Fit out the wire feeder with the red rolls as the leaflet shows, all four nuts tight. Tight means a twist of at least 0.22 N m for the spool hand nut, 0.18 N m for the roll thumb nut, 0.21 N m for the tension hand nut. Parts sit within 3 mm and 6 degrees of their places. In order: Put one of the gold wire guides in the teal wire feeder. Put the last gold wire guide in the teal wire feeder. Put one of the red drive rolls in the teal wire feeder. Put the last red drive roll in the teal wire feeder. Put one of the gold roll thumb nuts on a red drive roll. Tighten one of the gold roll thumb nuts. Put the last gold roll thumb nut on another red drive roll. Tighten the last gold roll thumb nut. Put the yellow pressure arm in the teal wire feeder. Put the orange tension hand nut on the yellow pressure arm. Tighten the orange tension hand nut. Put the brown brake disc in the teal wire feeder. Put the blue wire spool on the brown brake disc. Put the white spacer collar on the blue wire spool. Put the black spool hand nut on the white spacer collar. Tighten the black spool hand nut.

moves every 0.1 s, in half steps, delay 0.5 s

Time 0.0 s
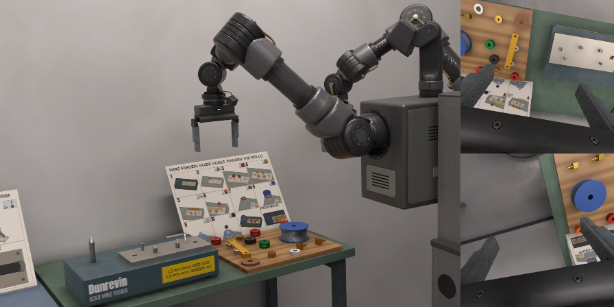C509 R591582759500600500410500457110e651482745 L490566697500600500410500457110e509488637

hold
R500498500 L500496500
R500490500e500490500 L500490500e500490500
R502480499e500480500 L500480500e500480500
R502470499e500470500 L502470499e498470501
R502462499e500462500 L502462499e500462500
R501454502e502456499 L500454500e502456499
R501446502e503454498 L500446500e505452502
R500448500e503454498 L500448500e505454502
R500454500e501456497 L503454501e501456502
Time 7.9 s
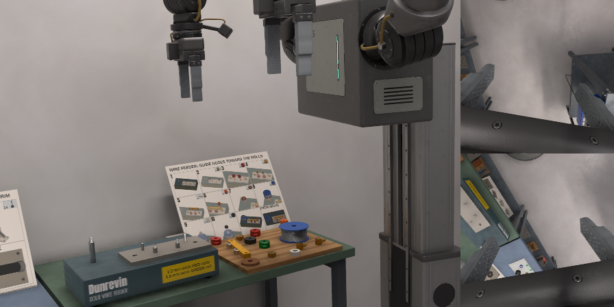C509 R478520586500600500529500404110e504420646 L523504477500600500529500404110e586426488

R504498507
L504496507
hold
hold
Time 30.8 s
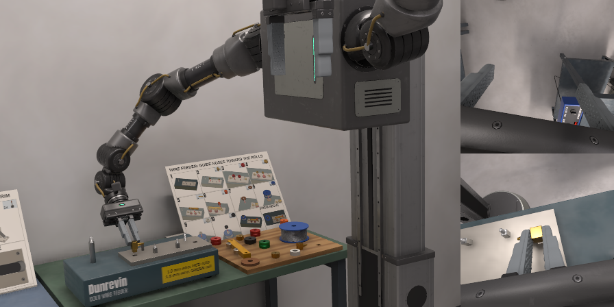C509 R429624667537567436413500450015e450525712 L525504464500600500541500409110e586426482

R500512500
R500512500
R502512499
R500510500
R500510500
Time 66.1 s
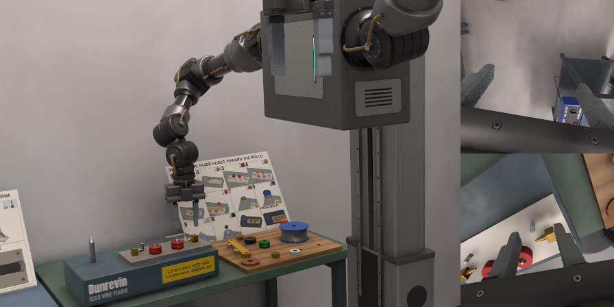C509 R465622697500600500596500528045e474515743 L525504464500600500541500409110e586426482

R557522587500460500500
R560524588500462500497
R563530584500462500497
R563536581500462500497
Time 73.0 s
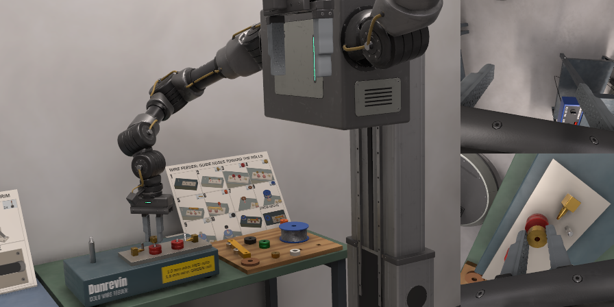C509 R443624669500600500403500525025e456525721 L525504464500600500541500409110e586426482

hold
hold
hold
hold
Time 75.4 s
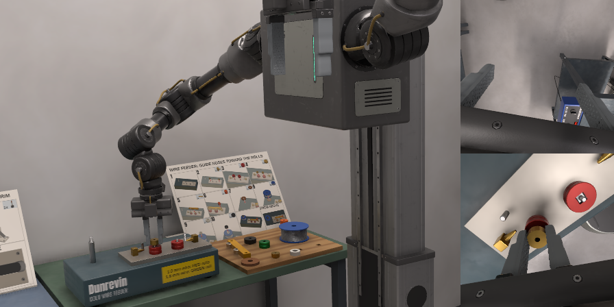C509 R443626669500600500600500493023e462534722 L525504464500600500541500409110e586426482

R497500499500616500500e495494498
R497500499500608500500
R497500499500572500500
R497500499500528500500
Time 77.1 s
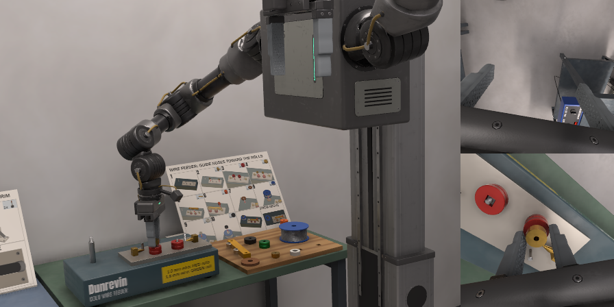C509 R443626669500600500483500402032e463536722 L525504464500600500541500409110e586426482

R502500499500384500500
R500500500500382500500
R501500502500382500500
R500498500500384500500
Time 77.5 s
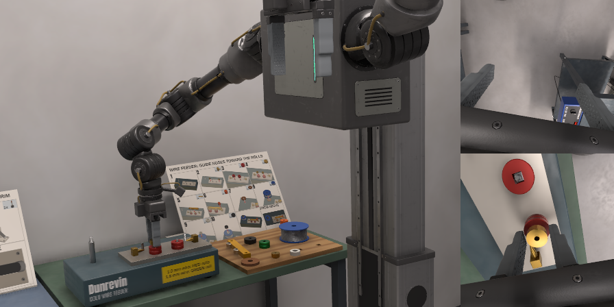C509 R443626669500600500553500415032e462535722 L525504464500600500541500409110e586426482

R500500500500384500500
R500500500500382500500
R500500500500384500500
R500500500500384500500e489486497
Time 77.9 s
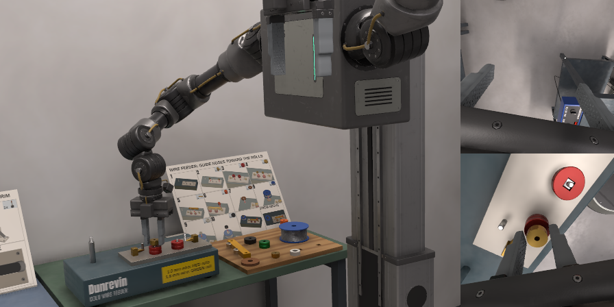C509 R443626669500600500599500483032e461532721 L525504464500600500541500409110e586426481

R500500500500384500500
R500498500500382500500
R500500500499382498500
R500500500499384498500
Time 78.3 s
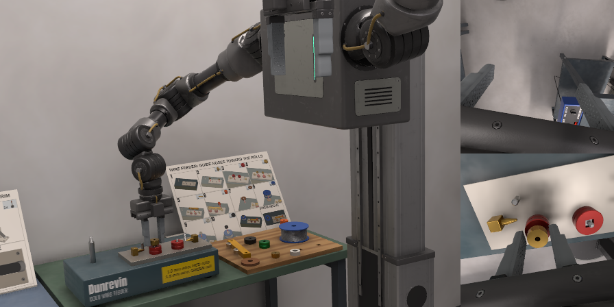C509 R443626669500600500578500563032e459531721 L525504464500600500541500409110e586426481

R500500500500384500500
R500500500498384501500
R500500500498382501500
R500498500500382500500e489482497
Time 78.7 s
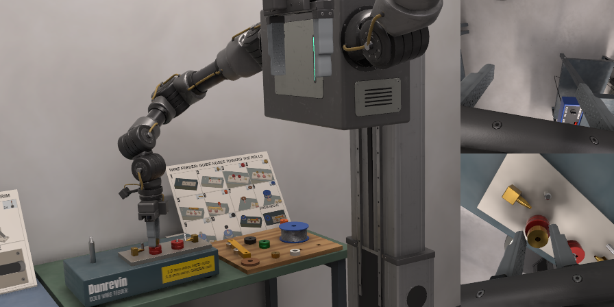C509 R443626669500600500505500600032e458528721 L525504464500600500541500409110e586426482

R501500502500382500500
R500500500500382500500
R500500500500384500500
R502498499500390500468
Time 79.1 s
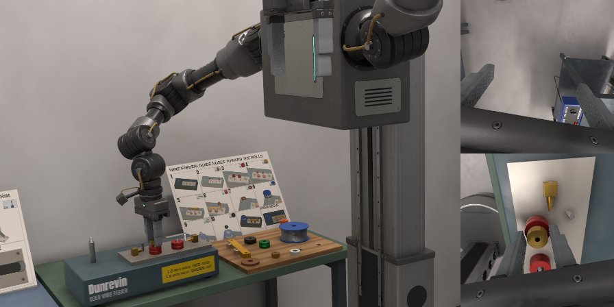C509 R443626669500600500429500570032e456527720 L525504464500600500541500409110e586426482

R500500500500430500500
R500500500500474500500
hold
R500500500500508500500
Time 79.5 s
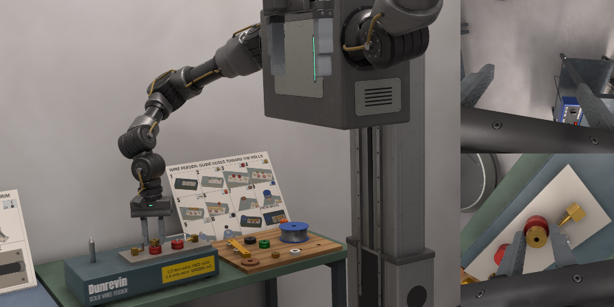C509 R443626669500600500402500483032e454523719 L525504464500600500541500409110e586426482

R500500500500546500500
R500500500500588500500
R500500500500612500500
R500500500500616500500
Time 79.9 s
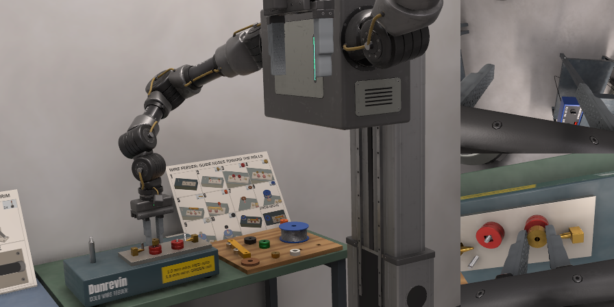C509 R443626669500600500417500444024e454523719 L525504464500600500541500409110e586426481

R500500500500616500500
R500500500500614500500e504504503
R500500500500614500500
R500500500500616500500
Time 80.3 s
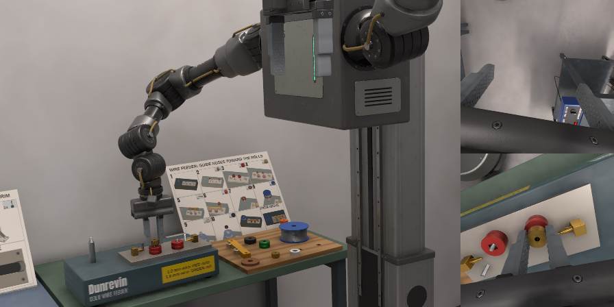C509 R443626669500600500402500483023e455524720 L525504464500600500541500409110e586426482

R500500500500616500500
R500500500500616500500
R500500500500616500500
R500500500500616500500
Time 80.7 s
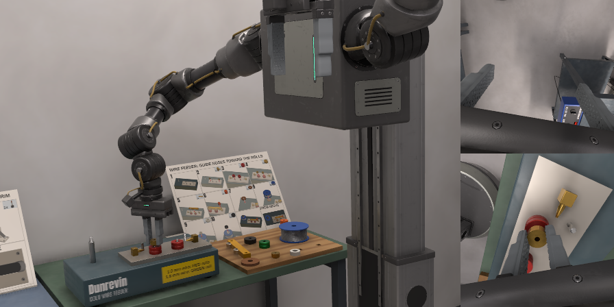C509 R443626669500600500415500553023e456526720 L525504464500600500541500409110e586426482

R500500500500616500500
R500500500500614500500
R500500500500614500500e502506499
R500500500500616500500
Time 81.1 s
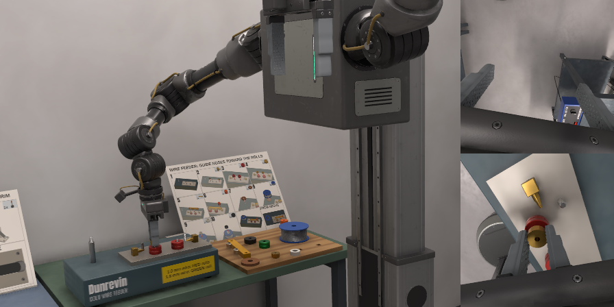C509 R443626669500600500492500600023e458528721 L525504464500600500541500409110e586426482

R499500498502616499500
R499500498502616499500
R499500498500616500500
R499500498500614500500
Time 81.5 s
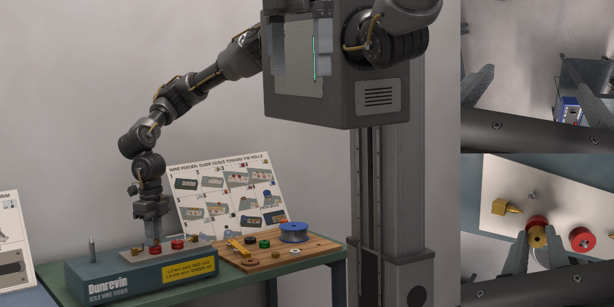C509 R443626669500600500560500580023e459530722 L525504464500600500541500409110e586426482

R499500498500616500500
R499500498500616500500
R499500498500616500500e504506500
R499500498500614500500
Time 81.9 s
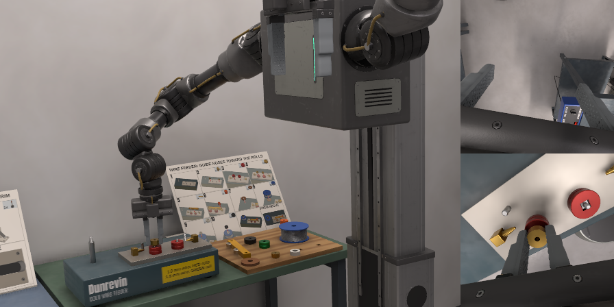C509 R443626669500600500600500509023e460532722 L525504464500600500541500409110e586426482

R497500499500616500500
R497500499500608500500
R497500499500568500500
R498500501500528500500
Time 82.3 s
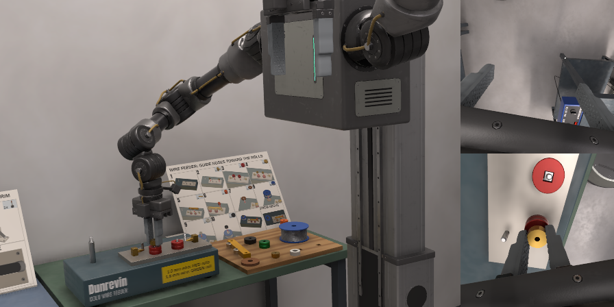C509 R443626669500600500573500432023e462534722 L525504464500600500541500409110e586426482

hold
hold
R497500499500498500510
R497500499500498500509
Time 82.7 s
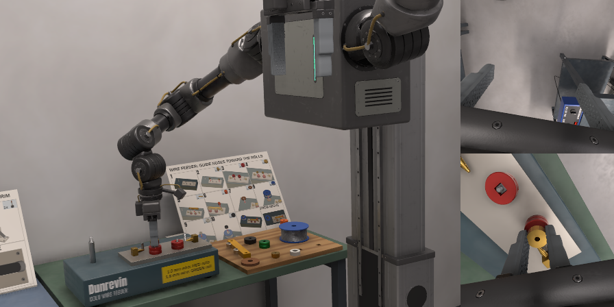C509 R443626669500600500501500400023e463536722 L525504464500600500541500409110e586426482

hold
hold
R503500501500492500500
R503500501500452500500
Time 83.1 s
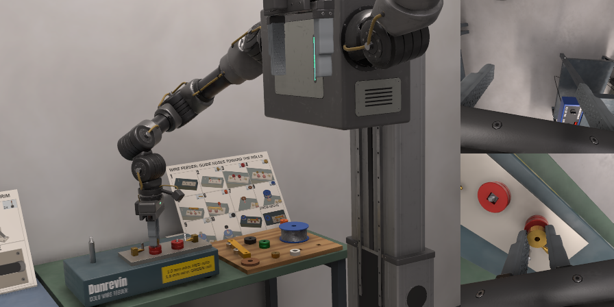C509 R443626669500600500489500401023e463536722 L525504464500600500541500409110e586426482

R501500502500410500500
R500500500500388500500
R500500500500384500500e490486499
R500500500500382500500
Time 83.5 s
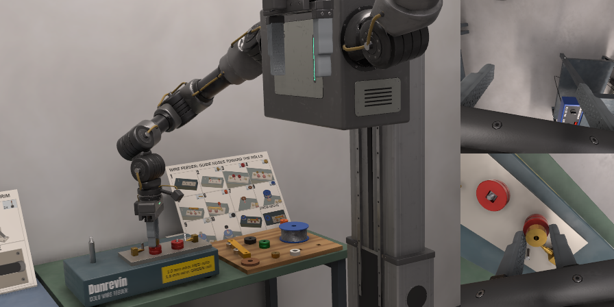C509 R442627669500600500490500401032e463536722 L525504464500600500541500409110e586426482

R500498500500384500500
R502500499500384500500
R500500500498384501500
R500500500500382500500
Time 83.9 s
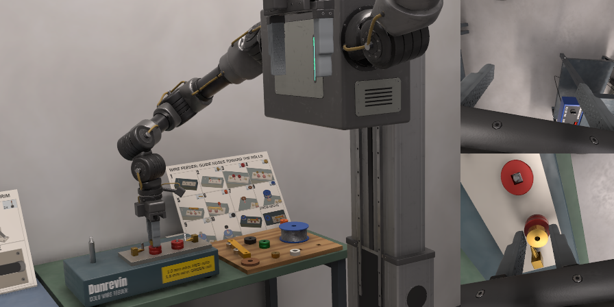C509 R443627669500600500551500414032e463535722 L525504464500600500541500409110e586426482

R500500500500382500500e489486497
R500500500500384500500
R500500500500382500500
R500500500500382500500
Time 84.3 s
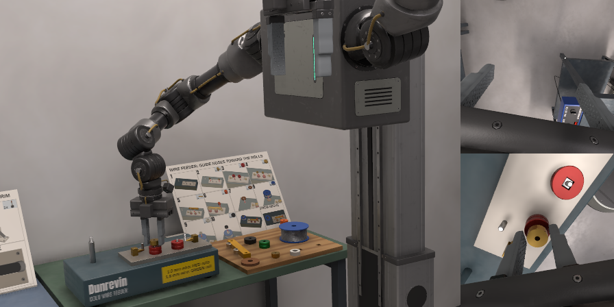C509 R443627669500600500598500480032e461533721 L525504464500600500541500409110e586426482

R500498500500384500500
R501498502500384500500
R500500500500382500500
R500500500498382501500
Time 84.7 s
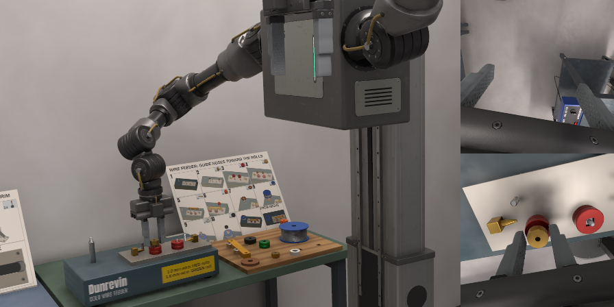C509 R443627669500600500579500561032e459530721 L525504464500600500541500409110e586426482

R500500500499384498500e490484499
R500500500500382500500
R499500498500384500500
R501500502500384500500
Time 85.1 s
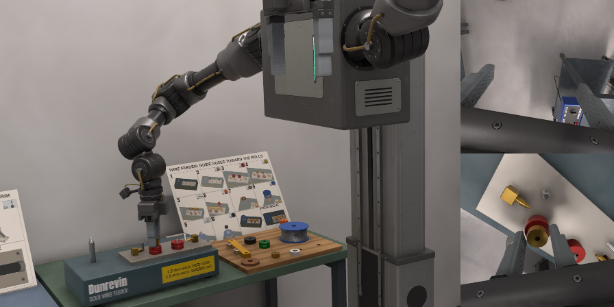C509 R443626669500600500507500600032e458529721 L525504464500600500541500409110e586426482

R500498500500382500500
R500500500500382500500
R500500500499384498500
R500500500499382498500
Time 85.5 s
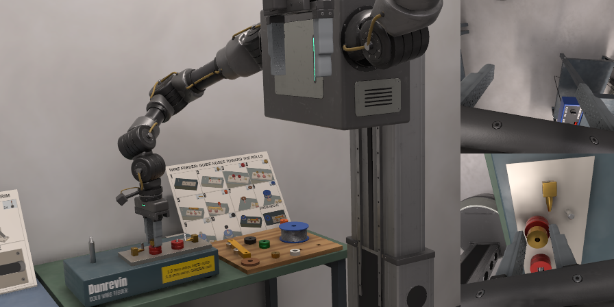C509 R443627669500600500430500572032e456526720 L525504464500600500541500409110e586426482

R500500500500392500468e491484496
R500500500498430501500
R500498500500472500500
hold
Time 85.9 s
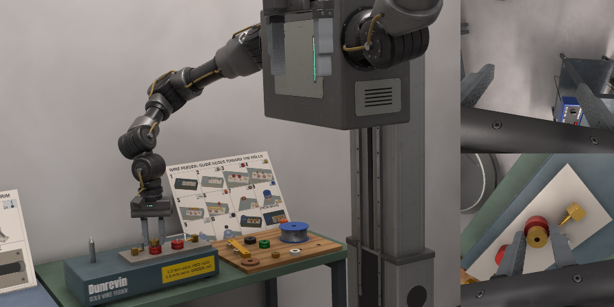C509 R443627669500600500400500495032e455525719 L525504464500600500541500409110e586426482

R499500498500500500500
hold
R499500498500508500500
R499500498500548500500
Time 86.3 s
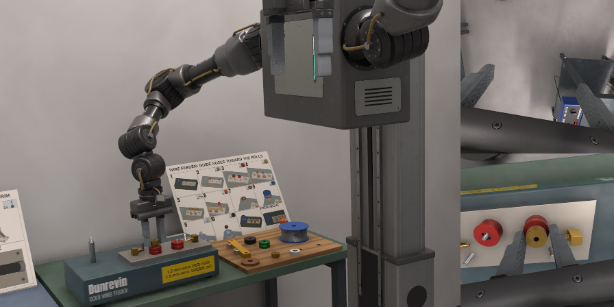C509 R443627669500600500422500438026e454522719 L525504464500600500541500409110e586426481

R500500500500590500500
R500500500500614500500
R499500498500618500500
R499500498500618500500
R499500498500618500500
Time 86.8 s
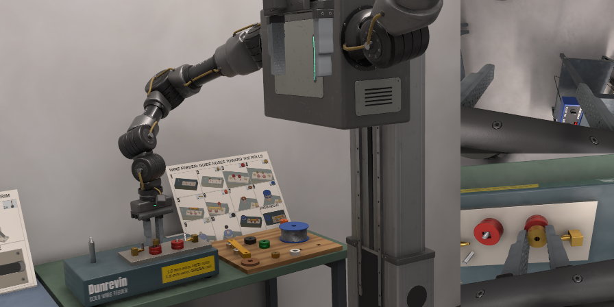C509 R443627669500600500421500438023e454522719 L525504464500600500541500409110e586426481

R499500498500618500500
R499500498500616500500
R499500498500618500500e503506501
R499500498500618500500
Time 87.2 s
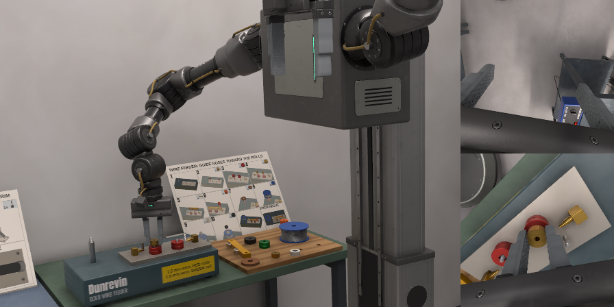C509 R443627669500600500400500507023e455525720 L525504464500600500541500409110e586426481

R499500498500616500500
R497500499500616500500
R497500499500618500500
R497500499500618500500
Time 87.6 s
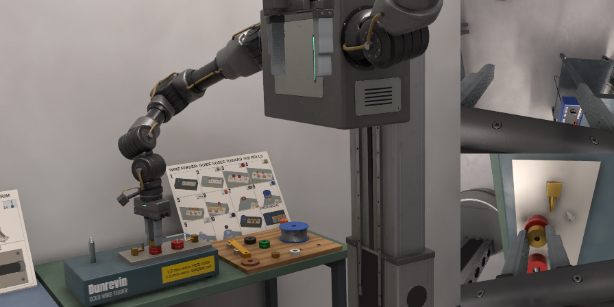C509 R443627669500600500448500585023e457527721 L525504464500600500541500409110e586426481

R498500501500616500500
R498500501500618500500
R498500501500618500500e502504499
R498500501500618500500
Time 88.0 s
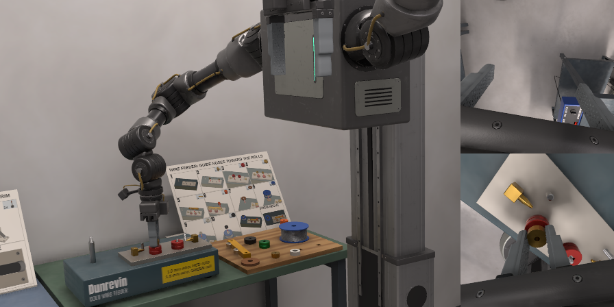C509 R443627669500600500518500598023e458529721 L525504464500600500541500409110e586426482

R498500501500618500500
R498500501500618500500
R500500500500616500500
R500500500500616500500
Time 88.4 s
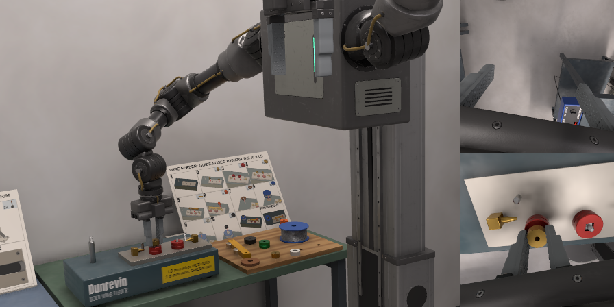C509 R443627669500600500586500551023e460531722 L525504464500600500541500409110e586426482

R500500500500618500500
R500500500500618500500
R500500500499616498500
R500500500500608500500e503504501
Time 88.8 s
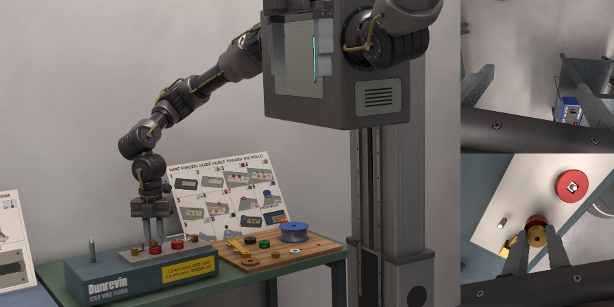C509 R443627669500600500595500469023e461533722 L525504464500600500541500409110e586426482

R500500500500570500500
R500500500500528500500
hold
hold
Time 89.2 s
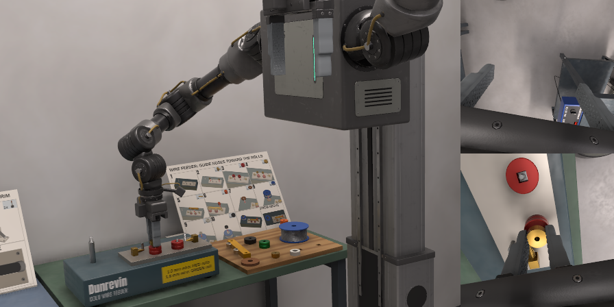C509 R443627669500600500530500405023e463536722 L525504464500600500541500409110e586426482

R500500500500500500510
R500500500500500500509
hold
hold
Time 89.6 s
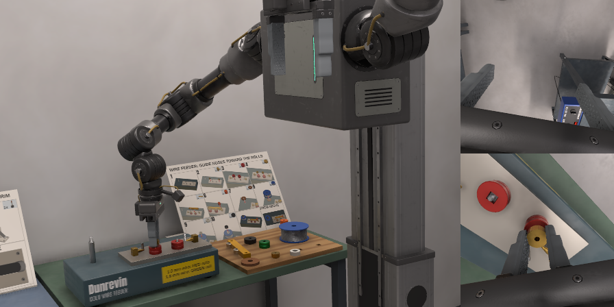C509 R443627669500600500489500401023e463536722 L525504464500600500541500409110e586426482

R500498500500492500500
R500498500500454500500
R500500500500410500500
R500500500500388500500
